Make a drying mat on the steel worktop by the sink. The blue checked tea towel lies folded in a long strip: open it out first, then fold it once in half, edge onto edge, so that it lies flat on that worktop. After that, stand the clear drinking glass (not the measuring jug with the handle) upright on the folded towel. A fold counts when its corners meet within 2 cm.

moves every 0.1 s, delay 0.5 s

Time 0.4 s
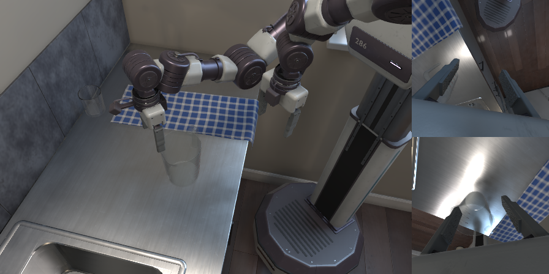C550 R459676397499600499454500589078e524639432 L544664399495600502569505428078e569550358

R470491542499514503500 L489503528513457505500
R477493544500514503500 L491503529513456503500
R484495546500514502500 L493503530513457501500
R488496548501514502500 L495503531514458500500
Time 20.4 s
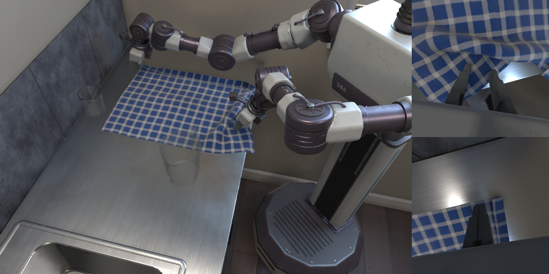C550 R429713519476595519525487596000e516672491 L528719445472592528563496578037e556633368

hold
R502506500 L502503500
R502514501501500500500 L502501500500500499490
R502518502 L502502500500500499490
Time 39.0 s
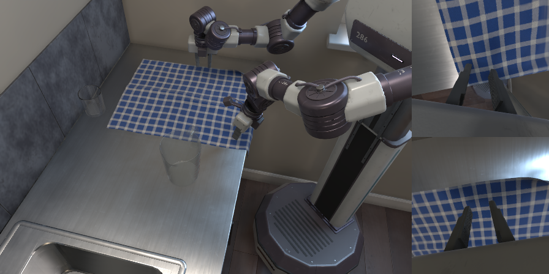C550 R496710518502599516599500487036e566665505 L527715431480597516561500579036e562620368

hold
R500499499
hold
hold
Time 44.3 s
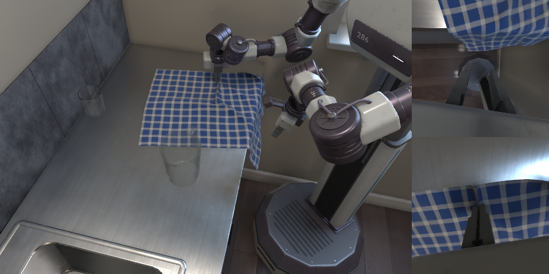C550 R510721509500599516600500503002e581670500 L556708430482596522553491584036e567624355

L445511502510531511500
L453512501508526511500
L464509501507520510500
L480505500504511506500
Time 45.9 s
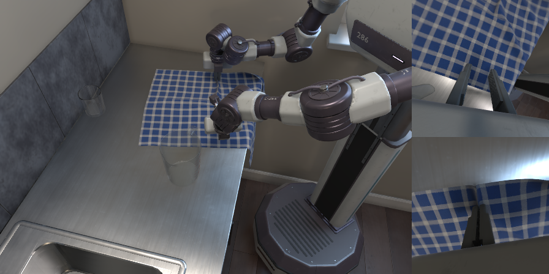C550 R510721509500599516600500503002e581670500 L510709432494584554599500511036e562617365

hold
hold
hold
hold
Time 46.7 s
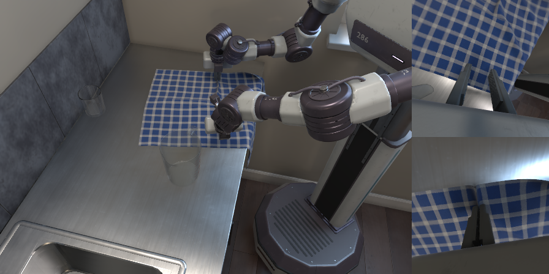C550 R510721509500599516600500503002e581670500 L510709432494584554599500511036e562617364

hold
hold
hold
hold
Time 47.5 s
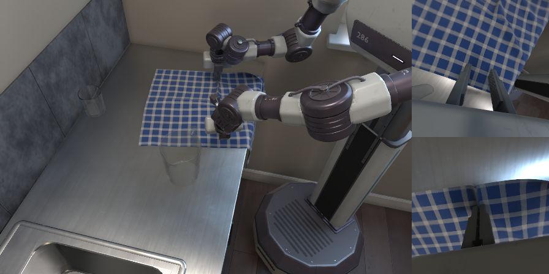C550 R510721509500599516600500503002e581670500 L510709432494584554599500511036e562617364

L504517502
L503515502
L503512500
L502509500
L502506499
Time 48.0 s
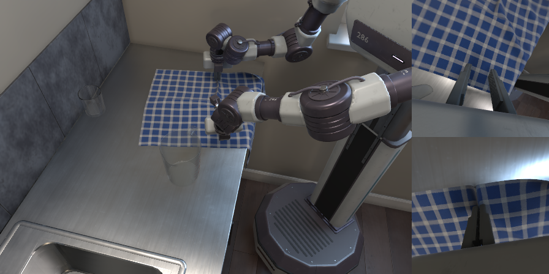C550 R510721509500599516600500503002e581670500 L511712432494584554599500511036e562619366

L502506500
hold
L502502499500500500490
L502502499500500500490
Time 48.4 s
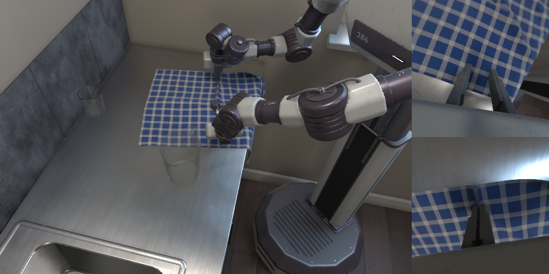C550 R510721509500599516600500503002e581670500 L511717432494584554599500511036e563622369

L501502499500499500490
L501502500500499500494
L502502500499500500490
R501499500 L503502500
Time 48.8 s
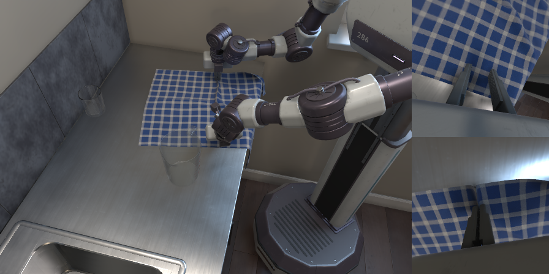C550 R511721509500599516600500503002e581670500 L511719433494584554599500511033e564623371

L502502501500500500492
hold
L502502501500500500495
L502502500
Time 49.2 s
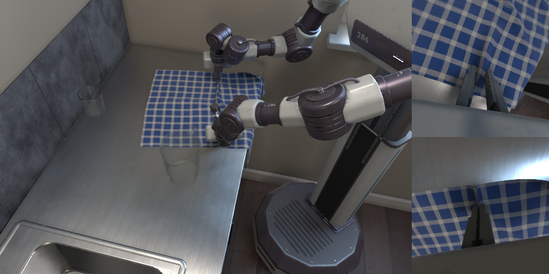C550 R510721509500599516600500503002e581670500 L511719433494584554599500511016e564624371

L503502500
hold
hold
hold
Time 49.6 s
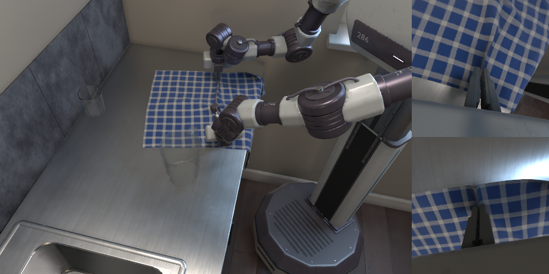C550 R510721509500599516600500503002e581670500 L511720433494584554599500511004e564624372

hold
hold
hold
R493491500500499503500 L498493501499498503500
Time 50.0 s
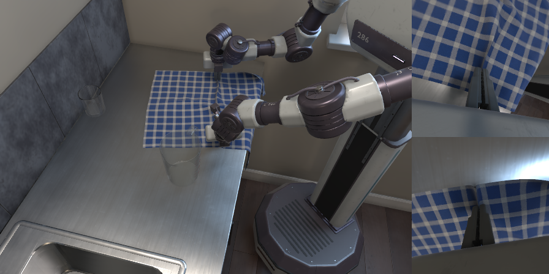C550 R510721509500599516600500503002e581670500 L511720433494584554599500511002e564624372

R484482500500497506500 L492482502499497505500
R474470501500496509500 L484468502498496509500
R468462501500495511500 L480460501497495511500
R464457501500495513500 L478456503497494512500
R463455500500495513500 L477455503497494512500
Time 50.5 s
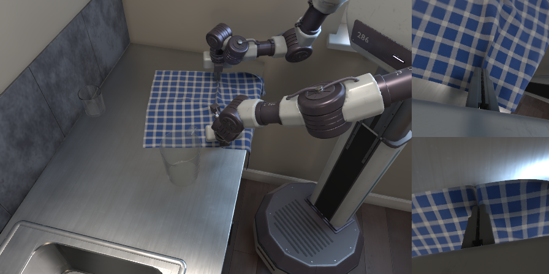C550 R510721509500599516600500503002e581670500 L511720433494584554599500511002e564624372

R461454500500494513500 L475454503497494513500
R459453500500494513500e468493496 L474453502497494514500
R459453498499495513500e465491494 L471453501497495514500
R459453497499496512500 L469453499498496513500
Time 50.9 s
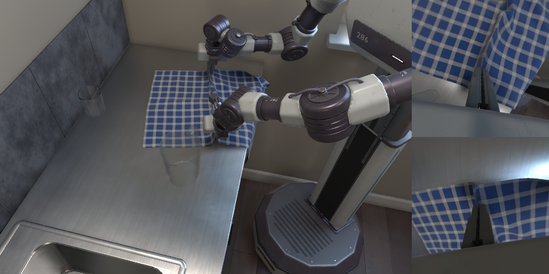C550 R498708510486598515599513509002e574669501 L504707434480584550598514517002e562616363

R458454495499497510500 L466454498499497513500
R458455494499498509500 L463455495500498514500
R457455492498499508500 L460455493501499515500
R457455491498499507500 L458454492501499515500
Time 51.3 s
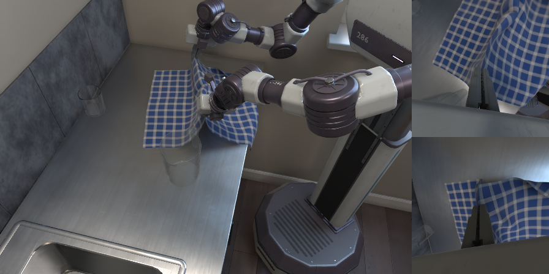C550 R484692510470594514595528516002e566667501 L494691435463581545593530524002e560608360

R457456491499499506500 L459455492501499515500
R458456492499499506500 L459456492501500515500
R459457491498499506500 L459456492501500515500
R460457491498499507500 L460457492501500514500
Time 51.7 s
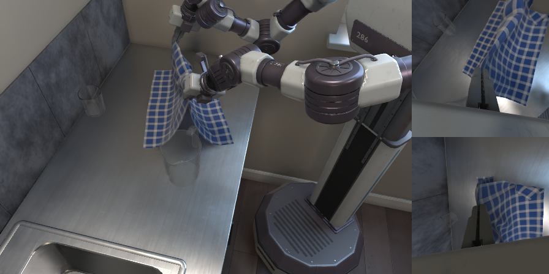C550 R464672508455589510588543519002e546659498 L478671434444572541583549527002e558598361

R465463492499500506500 L467462493501500514500
R472470494499500506500 L473468493501499513500
R480477495 L482477495501499509500
R488484496 L489485497
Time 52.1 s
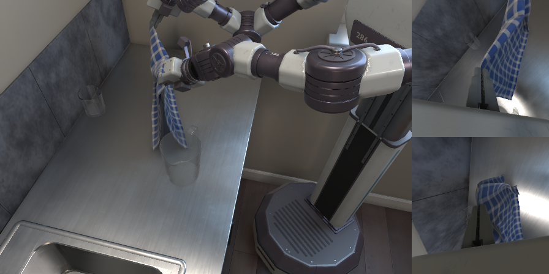C550 R446654505448585508585550519002e529648493 L460653431431559542572564528002e557593363

R495491498 L496492499
L501496499
hold
hold
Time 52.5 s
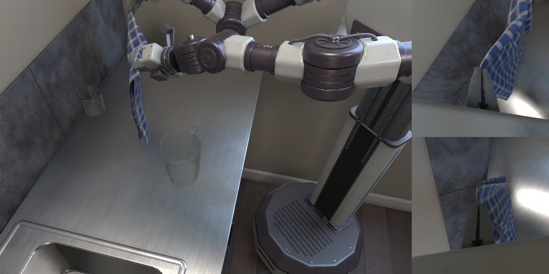C550 R432641503442582506581556518002e519638487 L445639429421545542559575529002e556592368

hold
hold
hold
R503499500 L504499499
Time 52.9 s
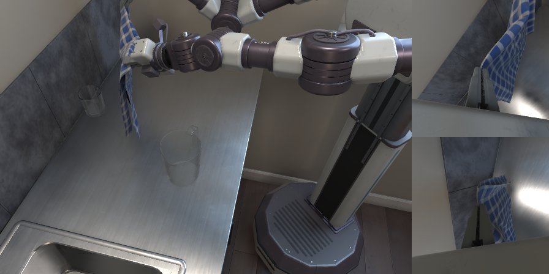C550 R429638502442581506580557518002e518636486 L443636428421544542558576530002e556591370

hold
R503498499
hold
hold
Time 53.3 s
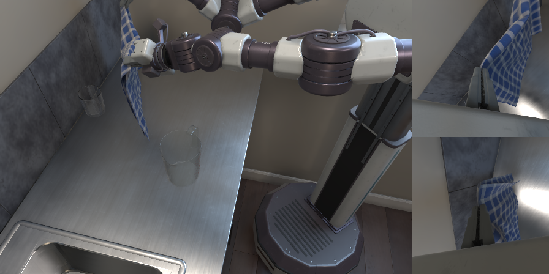C550 R429638502442581506580557519002e518636486 L443636428421544542558576530002e556591369

hold
hold
hold
hold
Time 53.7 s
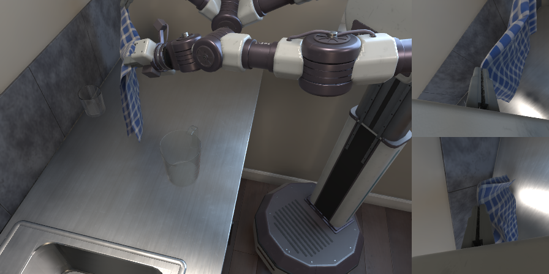C550 R429638502442581506580557518002e518636486 L443636428421544542558576530002e556591369

hold
hold
hold
hold
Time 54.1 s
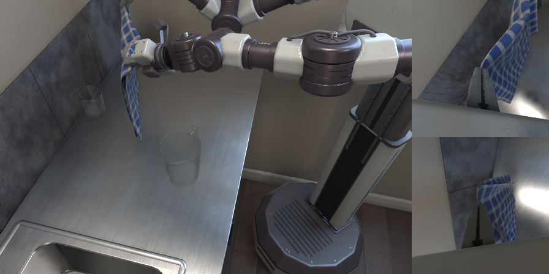C550 R429638502442581506580557518002e518636486 L443636428421544542558576530002e556591369

hold
hold
hold
hold
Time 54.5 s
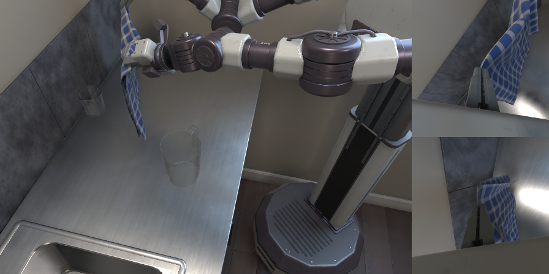C550 R429638502442581506580557518002e518636486 L443636428421544542558576530002e556591369

hold
hold
hold
hold
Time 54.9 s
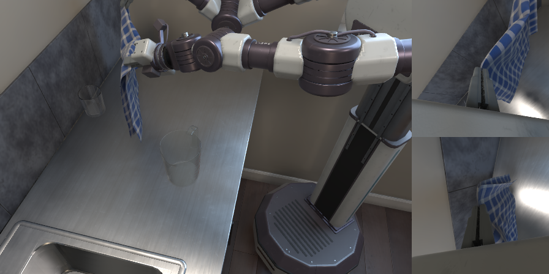C550 R429638502442581506580557518002e518636486 L443636428421544542558576530002e556591369

hold
hold
hold
hold
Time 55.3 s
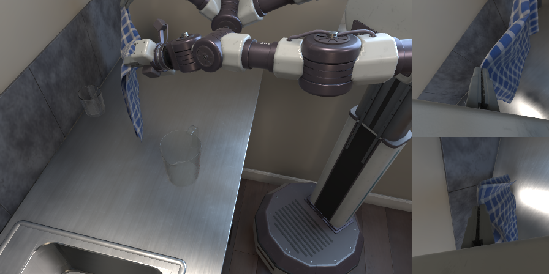C550 R429638502442581506580557518002e518636486 L443636428421544542558576530002e556591369

hold
hold
hold
hold
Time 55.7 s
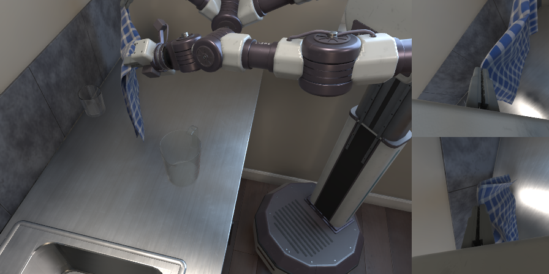C550 R429638502442581506580557518002e518636486 L443636428421544542558576530002e556591369

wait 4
R502502504 L503503500
R501507508 L503507500500500499500
R502513509 L505513500
R504517508500500499500 L506516500500500498500
R508521505 L510521500500500498500
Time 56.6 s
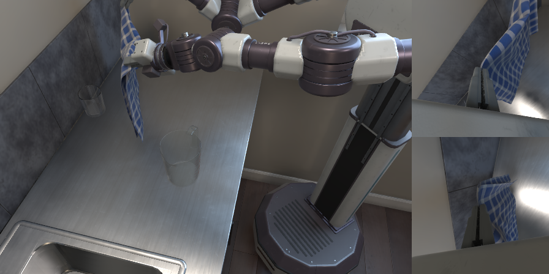C550 R429638502442581506580557518002e518636486 L443636428421544542558576530002e556591369

R512524503499500499500 L514524501500500497500
R519527502499500499500 L520528502499500497500
R525529503499500498500 L526530503499500497500
R532530505 L533531505500500497500
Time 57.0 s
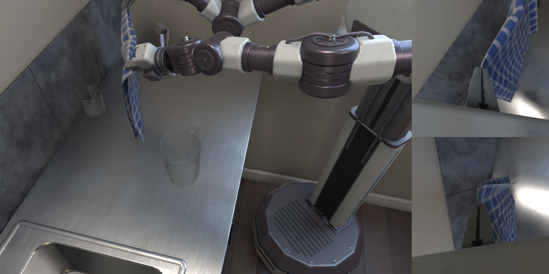C550 R429643505442581506581556518002e519638485 L444641428421545542559575530002e556594370

R538531506499499498500 L538531507500500497500
R543533507499499498500 L543534508500501496500
R544534507499500498500 L545534508500501496500
R544536507498500497500 L545537507500500495500
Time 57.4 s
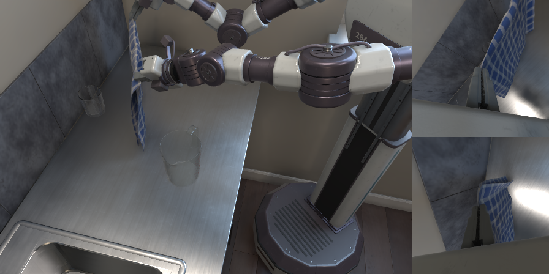C550 R434653506443582505581555518002e523644484 L449651429423548542562573529002e557597368

R545538507498500497500 L545538508500500494500
R545538507498500497500 L546539508500500493500
R545538507499500496500 L546538508500501494500
R545538507499499496500 L546538508499501494500
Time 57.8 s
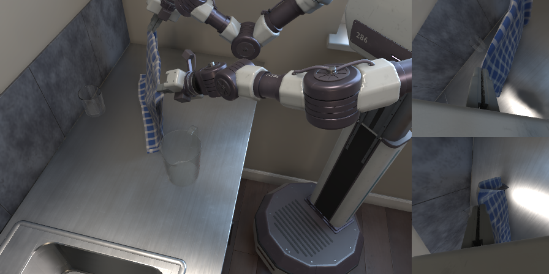C550 R451668509445584503583553518002e538658483 L466667432426553542566569529002e560605358

R546539507498499497500 L546539508499500494500
R544539507498500497500 L544538508500500494500
R543539507498500496500 L544539508500501494500
R542538507499499496500 L543538507500501494500
